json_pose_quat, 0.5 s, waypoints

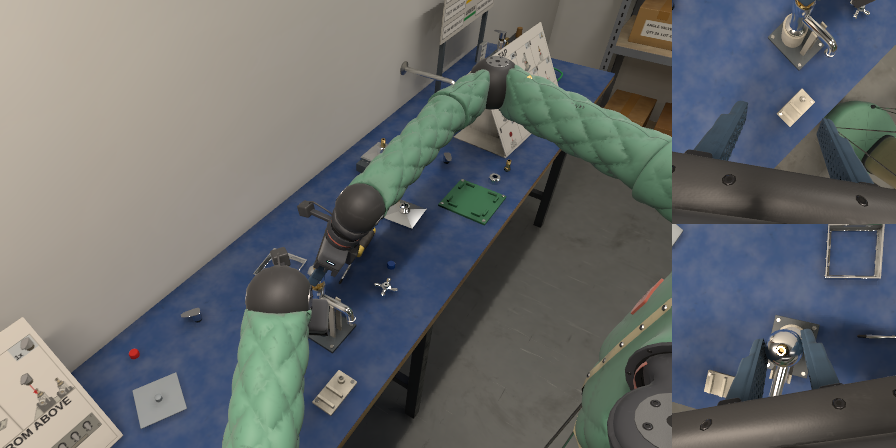R 701 132 180, 39 19 -90, 42 -91 -1, 34. L 602 296 254, 23 -35 -91, -84 -54 0, 70. Base. Camera 232 652 965, 45 -57 -68, -80 -60 -3
{"right": {"position": [0.701, 0.132, 0.180], "rotation": [0.051, -0.953, -0.207, -0.217], "gripper": 0.034}, "left": {"position": [0.602, 0.296, 0.254], "rotation": [0.103, 0.857, -0.468, 0.189], "gripper": 0.070}, "base": [0.000, 0.000, 0.000]}

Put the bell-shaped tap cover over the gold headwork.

{"right": {"position": [0.701, 0.131, 0.173], "gripper": 0.030}}
